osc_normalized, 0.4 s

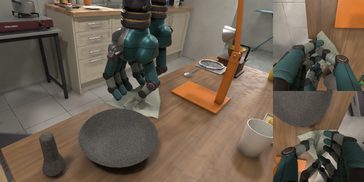R 872 -28 71, 1 6 -100, -86 51 2, 41, tips 0 -36 232, 37 33 235, 0 34 234, -37 33 235. L 933 88 79, -1 1 -100, 71 -71 -2, 0, tips 0 10 229, 37 9 228, 0 -16 237, -37 4 228. Camera 863 -561 399, 4 86 -52, 100 -1 7

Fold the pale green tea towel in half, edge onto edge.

[-0.001, -0.002, -0.033, -0.019, -0.006, 0.024, 0.66, 0.000, 0.020, 0.000, 0.000, -0.015, 0.000, 0.000, -0.011, 0.006, 0.000, -0.015, 0.000, 0.016, -0.012, -0.038, 0.000, 0.000, 0.000, 1.00, 0.000, 0.000, 0.000, 0.000, 0.000, 0.000, 0.000, 0.000, 0.000, 0.000, 0.000, 0.000]
